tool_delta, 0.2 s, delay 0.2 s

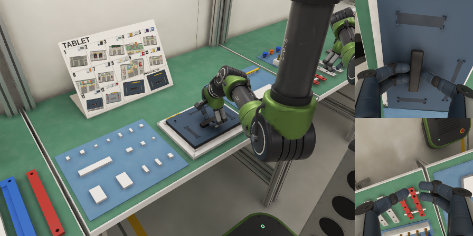R 679 606 1068, -1 100 -1, -93 -1 -38, 18, tips 0 -18 130, 12 17 131, -12 17 131. L 136 690 810, 2 100 0, -60 1 80, 19, tips 0 21 130, 12 -15 131, -12 -15 131. Base. Camera 722, 1 64 77, 100 -2 0

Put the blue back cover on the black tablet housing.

R437553517496499537499t500500500i500500500m500500500 L529505472500500488503t500500499i500496500m500495500 B500500500
